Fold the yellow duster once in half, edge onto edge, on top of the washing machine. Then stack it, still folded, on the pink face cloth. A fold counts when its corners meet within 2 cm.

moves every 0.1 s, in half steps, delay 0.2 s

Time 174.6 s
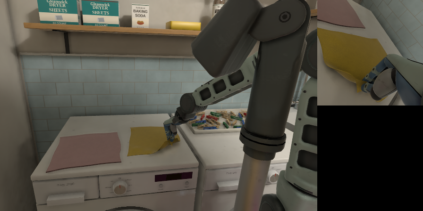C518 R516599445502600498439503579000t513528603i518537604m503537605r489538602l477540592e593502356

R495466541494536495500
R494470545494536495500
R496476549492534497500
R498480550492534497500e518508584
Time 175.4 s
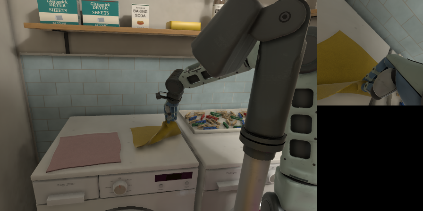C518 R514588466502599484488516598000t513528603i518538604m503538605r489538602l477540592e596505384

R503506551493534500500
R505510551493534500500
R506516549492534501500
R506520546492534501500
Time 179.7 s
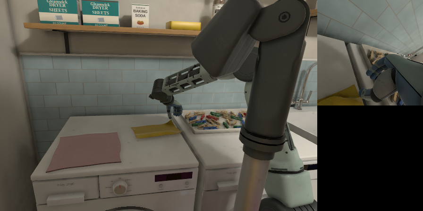C518 R523594504507599509562488577030t512518604i517561605m504561605r490561602l477563592e581517413

hold
hold
hold
hold
hold
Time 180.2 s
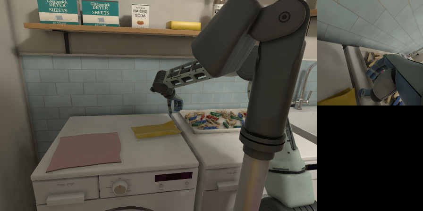C518 R523590504506600507562491578030t512518604i517561605m504561605r490561602l477563592e582517413

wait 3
R501500498501498498500
R499512502508486496500
R499528504514476491500
R504542505510480493500
R505548506
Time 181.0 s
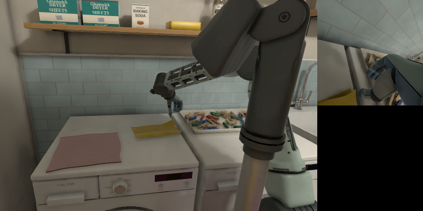C518 R523593505509599513554485583030t512518604i517561605m504561605r490561602l477563592e583516412

R507544507
R505536506
R506528505
R506520505
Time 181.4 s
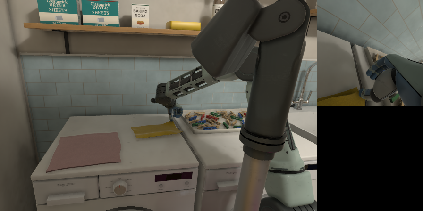C518 R524604507509599514551483584030t512518604i517561605m504561605r490561602l477563592e582518415

R506512505
R505508504
hold
hold
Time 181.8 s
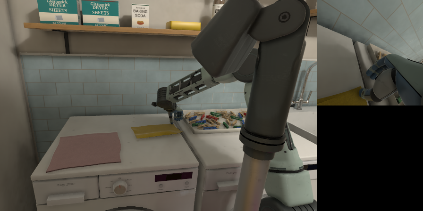C518 R525607508509599515551483584030t512518604i517561605m504561605r490561602l477563592e581519416

R501490498
R500476497
R496456495
R493442490501496498500t500497500i500502500m500503500r500503500l500503500e511488481
R485450487498476499500
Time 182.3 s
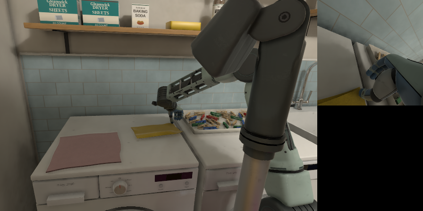C518 R525602508509599514551483584030t512518604i517561605m504561605r490561602l477563592e582518414

R482466484497452498500t500496500i500504500m500504500r500504500l500504500
R477470481497438498500t500496500i500504500m500504500r500504500l500504500
R473470476495432496500t500496500i500504500
R468470472495428496500t500495500i500505500m500505500r500505500l500503500
